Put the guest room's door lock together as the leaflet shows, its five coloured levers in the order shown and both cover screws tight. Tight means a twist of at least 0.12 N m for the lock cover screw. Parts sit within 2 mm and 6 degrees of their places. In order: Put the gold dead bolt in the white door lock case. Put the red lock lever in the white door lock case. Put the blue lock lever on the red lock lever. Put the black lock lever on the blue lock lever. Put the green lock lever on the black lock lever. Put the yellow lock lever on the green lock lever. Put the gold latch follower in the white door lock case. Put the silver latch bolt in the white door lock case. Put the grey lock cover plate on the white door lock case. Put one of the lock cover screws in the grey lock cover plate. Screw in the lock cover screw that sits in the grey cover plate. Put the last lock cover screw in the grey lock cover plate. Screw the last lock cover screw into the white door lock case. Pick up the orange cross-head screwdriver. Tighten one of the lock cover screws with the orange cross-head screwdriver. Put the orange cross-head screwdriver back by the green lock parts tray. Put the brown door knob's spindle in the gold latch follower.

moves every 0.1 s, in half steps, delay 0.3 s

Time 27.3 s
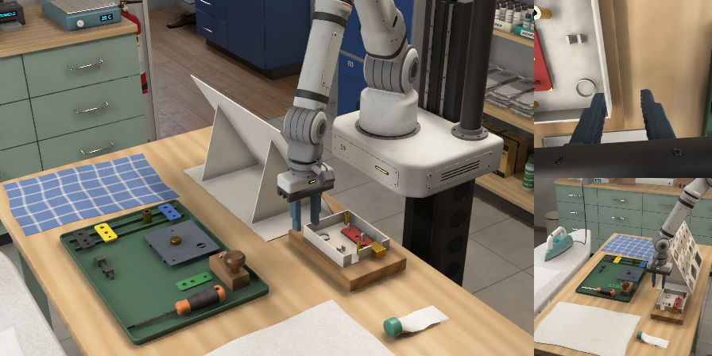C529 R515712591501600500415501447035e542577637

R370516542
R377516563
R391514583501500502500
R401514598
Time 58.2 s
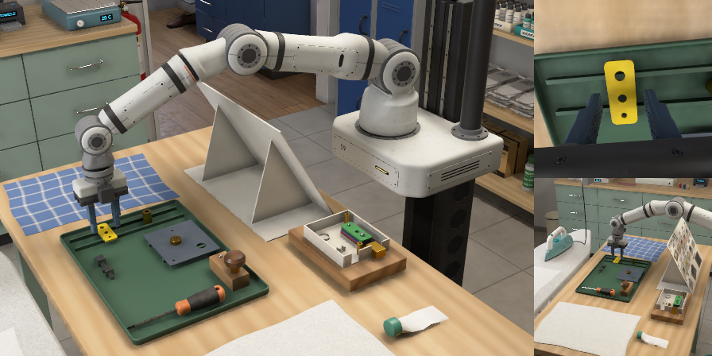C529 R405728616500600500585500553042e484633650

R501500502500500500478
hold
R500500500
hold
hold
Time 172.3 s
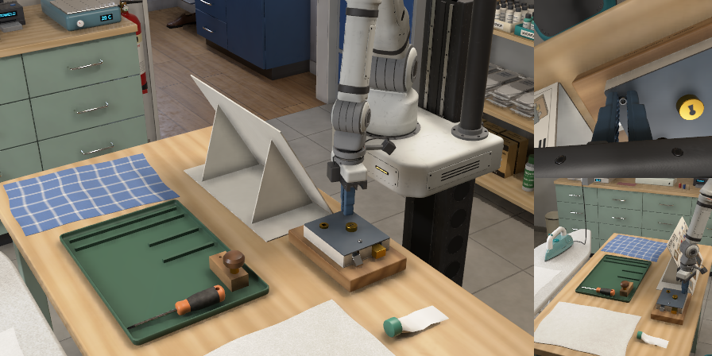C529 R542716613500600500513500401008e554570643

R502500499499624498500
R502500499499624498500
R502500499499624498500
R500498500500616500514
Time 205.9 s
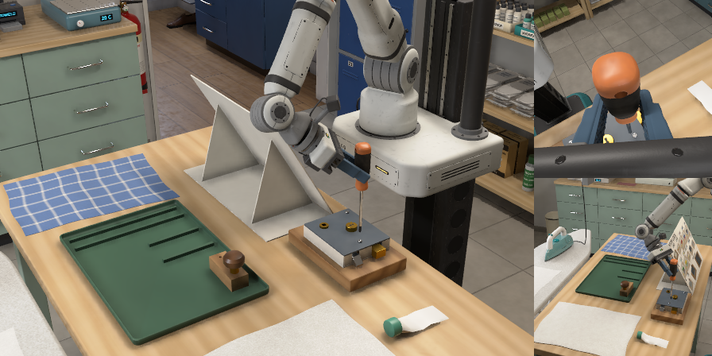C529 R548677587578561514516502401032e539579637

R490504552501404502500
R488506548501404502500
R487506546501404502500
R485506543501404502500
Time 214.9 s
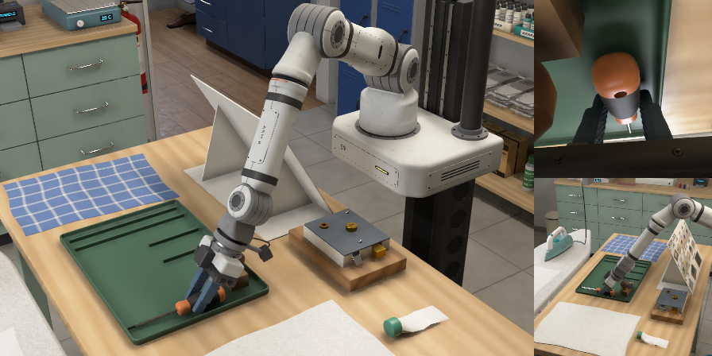C529 R460730548450582474546500411032e524612614

R500500500
hold
R500494500
R500472500
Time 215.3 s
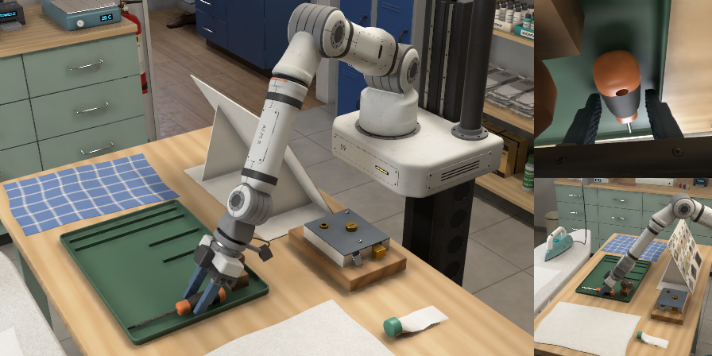C529 R460730548450582474546500411045e524612614

R506448506502500499500
R521432525512500493500
R538426543521500488512
R552438555526498476500
R563462563525496463500
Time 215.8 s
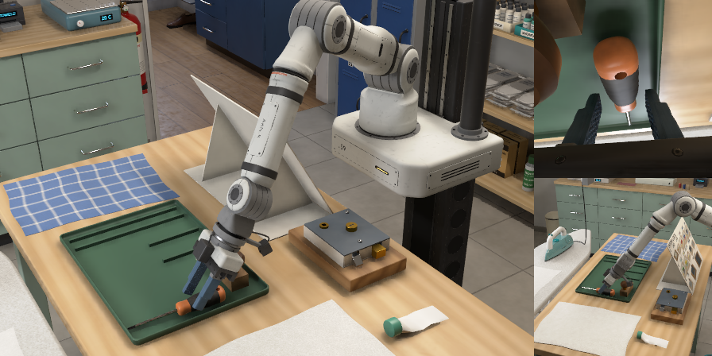C529 R460725548450583475546501411045e525608616

R571478568522494453500
R571484563515492454500
R565486557510492460500
R545492539505494472500
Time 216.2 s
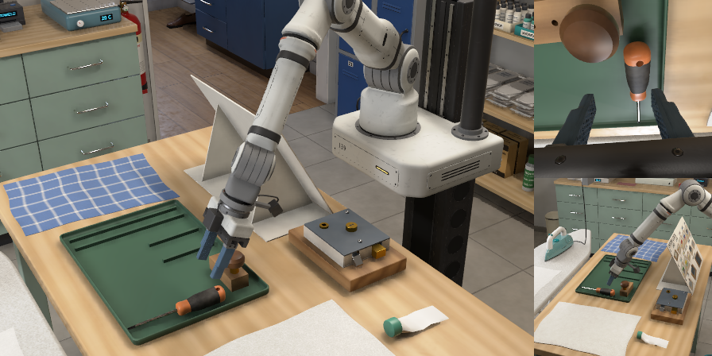C529 R470713559463592488547507412057e529596623

R522496518
hold
hold
R499500503499500498500
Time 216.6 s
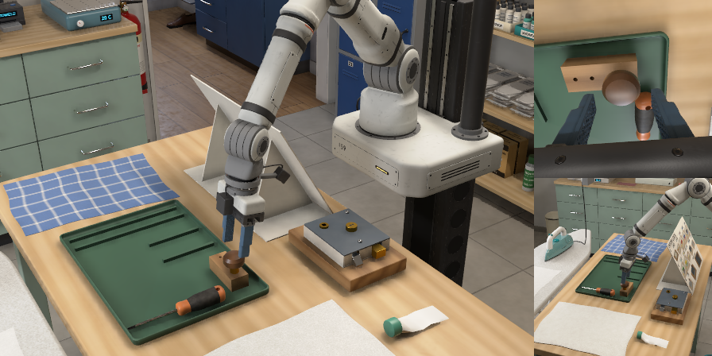C529 R482710570489599494553500415057e529590629

hold
hold
R494508497
R487516494503502501500
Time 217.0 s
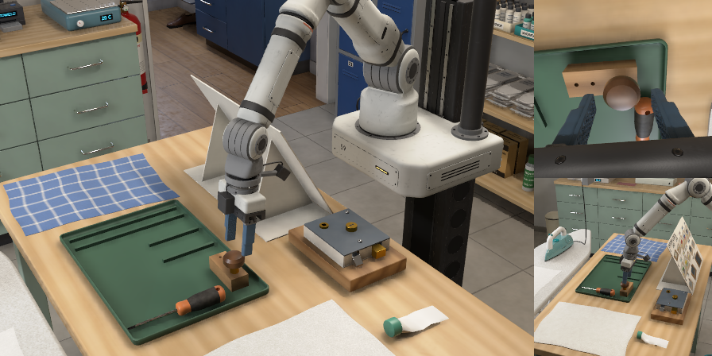C529 R483710570491599494553500415057e529589629

R485530495
R491538496500502500500
R496538498
R500530500
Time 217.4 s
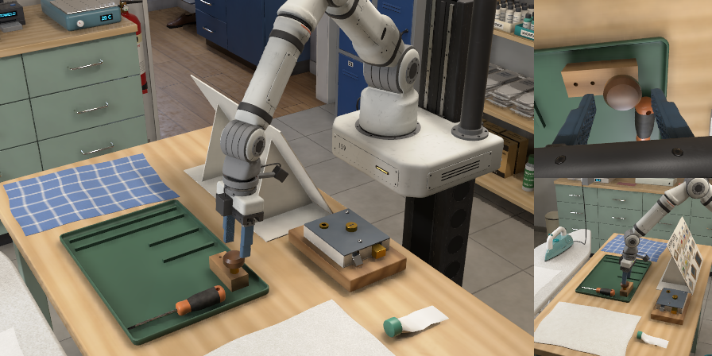C529 R482712570491599494553500415057e528591628

R500516500
hold
hold
R500500500500500500479
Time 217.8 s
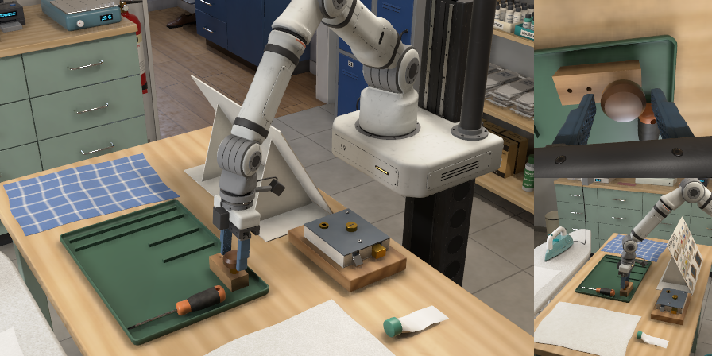C529 R480719569491599494552500415057e526596626

hold
hold
hold
hold
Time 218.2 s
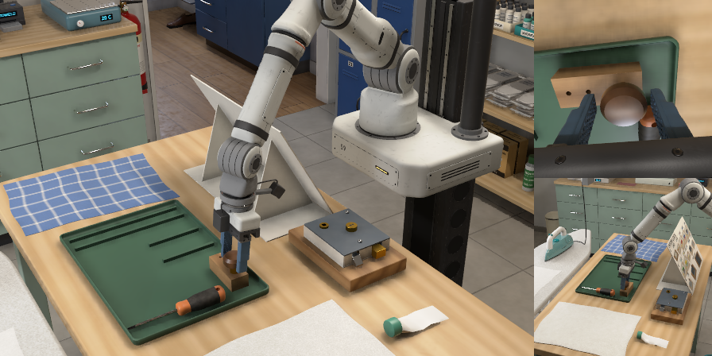C529 R480720569491599494552500415051e525596625

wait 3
R500482500
R500464500
R502450499
R504448500
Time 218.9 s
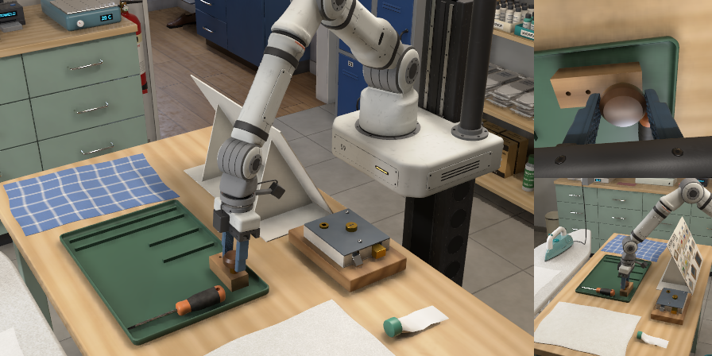C529 R480720569491599495552500415044e525596625

R514436501
R532426505
R573436507
R610456511
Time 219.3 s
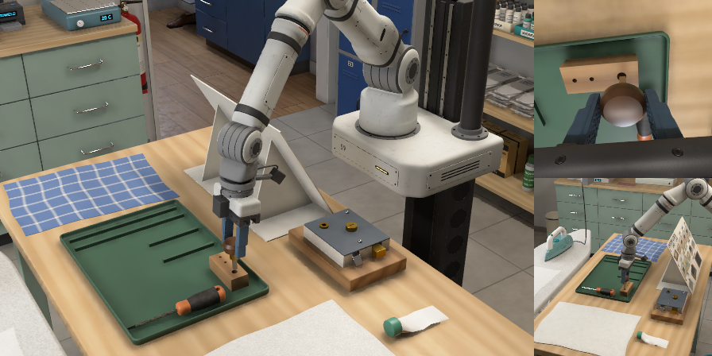C529 R481710569491599494552500415044e528592628

R629478521502498499500
R629488537
R610492568
R590494594
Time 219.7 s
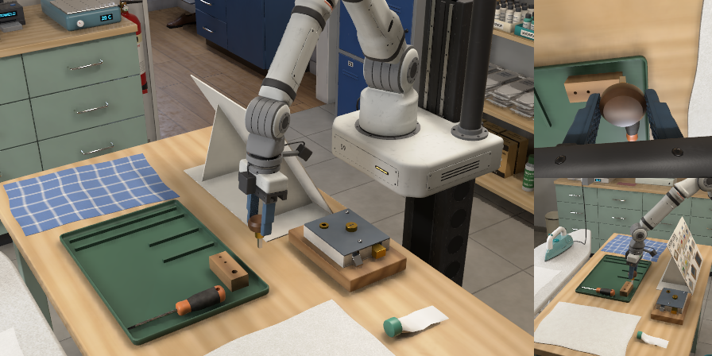C529 R497699571491599494552500415044e538581634

R570498612
R557506613
R539520586502498499500
R523532549
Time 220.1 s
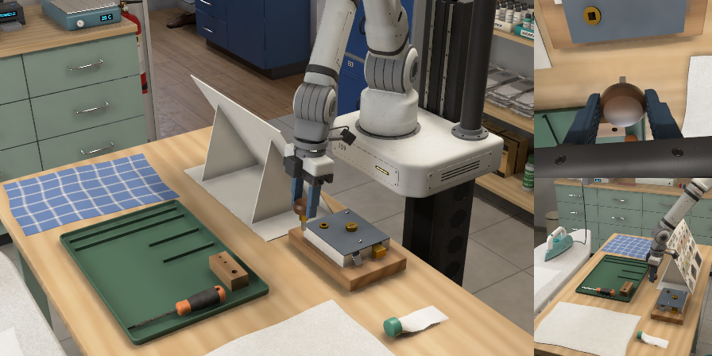C529 R518697586491599494553500415044e550571643

R508526518
hold
hold
R501498502
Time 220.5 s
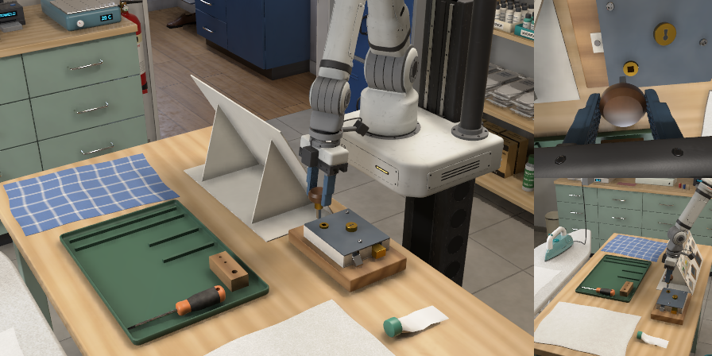C529 R525702601491599495554500416044e554566651

hold
R505500497
R513500490
R516504488499500503500
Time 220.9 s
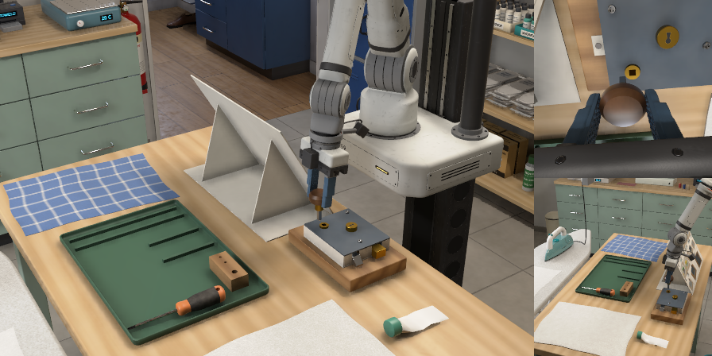C529 R525702601492600495554500416044e554567651

R513508490
R507508496500500500500
hold
hold
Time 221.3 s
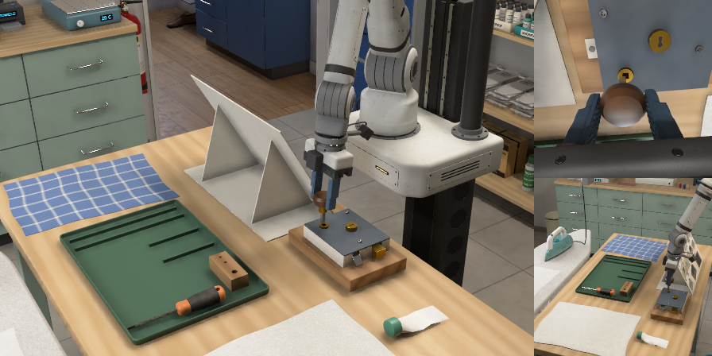C529 R528703599490599495554501416044e555567650

hold
hold
R500500500
R500502500
R500506500
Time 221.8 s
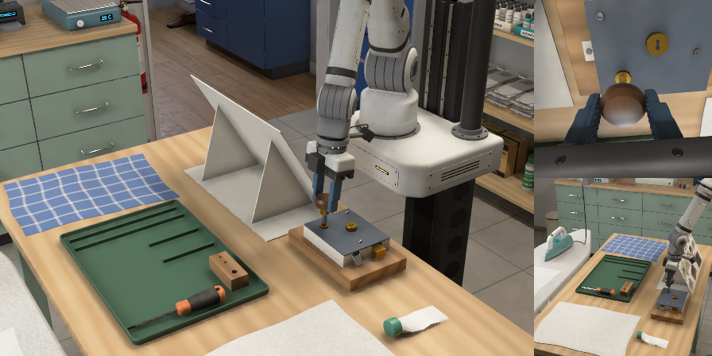C529 R528704599491599495553501415044e555568649

R500508500
R500510500
R500510500
R500512500
R500512500
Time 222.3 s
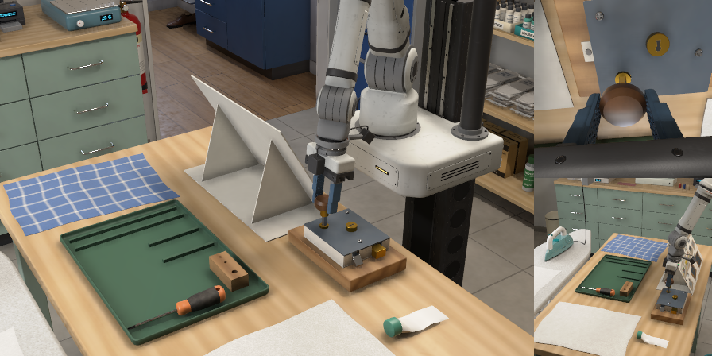C529 R528705599491599495553501415044e554568648

R500510500
R500510500
R501510502
R501512502
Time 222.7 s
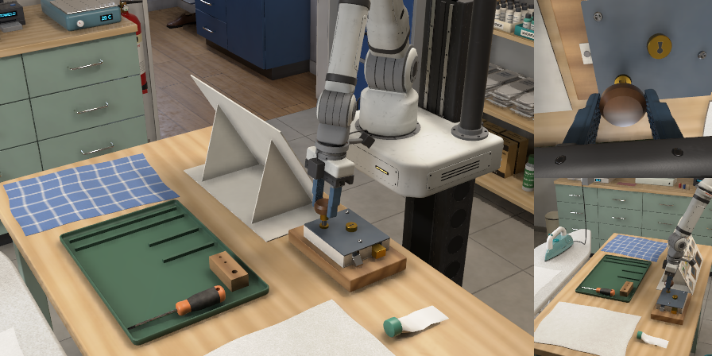C529 R528707599491599495553501415044e553569646

R500510500
R500510500
hold
hold
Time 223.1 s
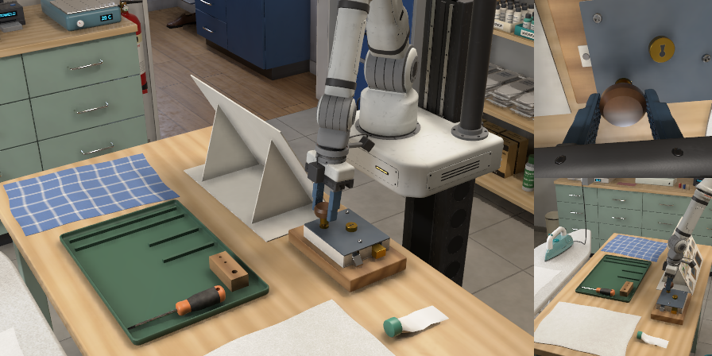C529 R528710599491599495553501416044e553570644

R500500500
hold
hold
hold
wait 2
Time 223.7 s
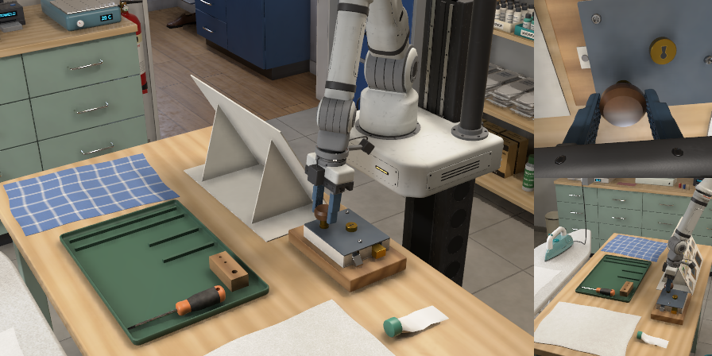C529 R528711599491599495553501415044e552571643

R500500500500500500514
R500500500500500500507
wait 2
R500488500500500500539
R500464500
R500434500
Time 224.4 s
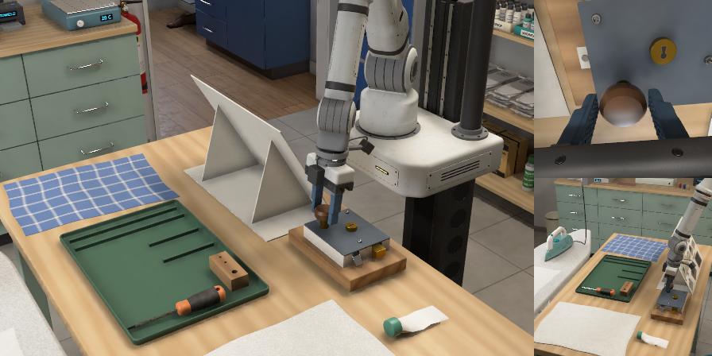C529 R528711599491599495553501415051e552571643

R501410502
R501404502
R500416500
R502440499
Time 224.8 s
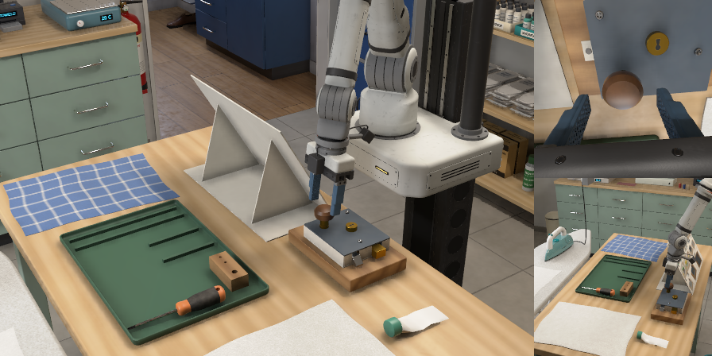C529 R528702599491599495553501416072e555568648

R500470500
R500492500
hold
hold
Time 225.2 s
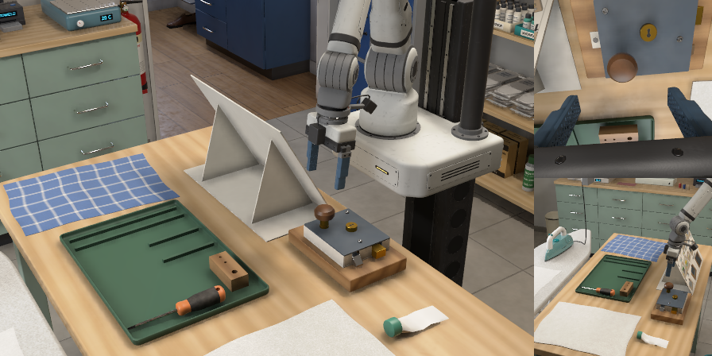C529 R528687599491599495553500415090e561562661

hold
hold
hold
hold
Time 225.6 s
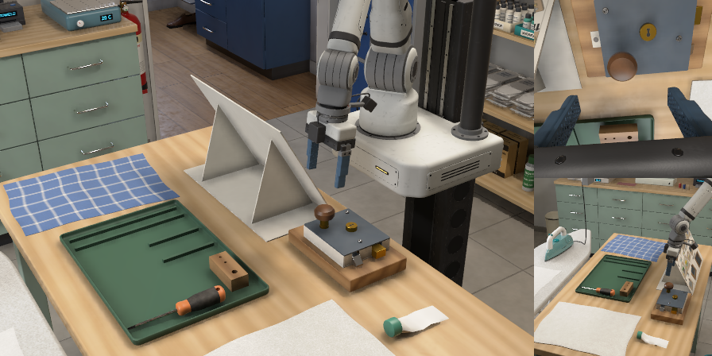C529 R528686599491599495553501415090e561562662

hold
hold
hold
hold
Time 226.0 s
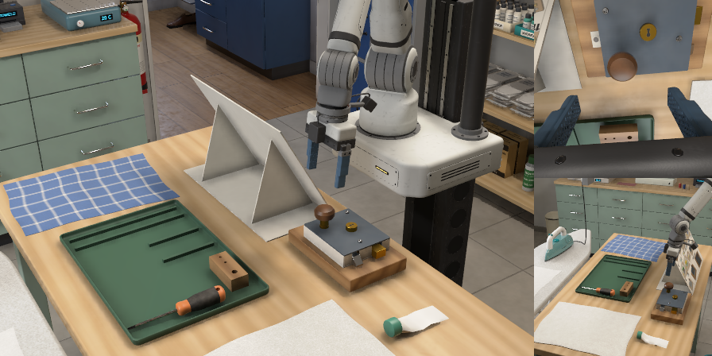C529 R528686599491599495553501415090e561562662

hold
hold
hold
hold
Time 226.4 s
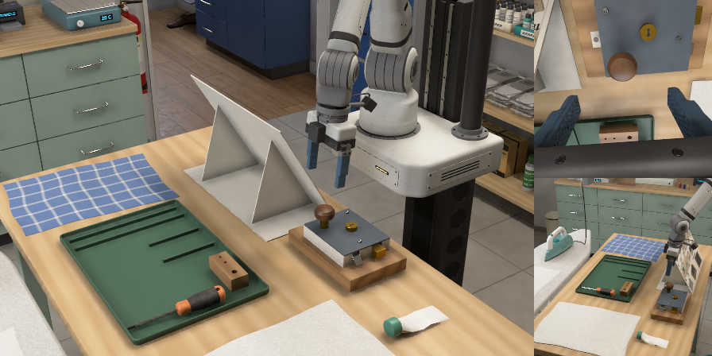C529 R528686599491599495553501415090e561562662

done
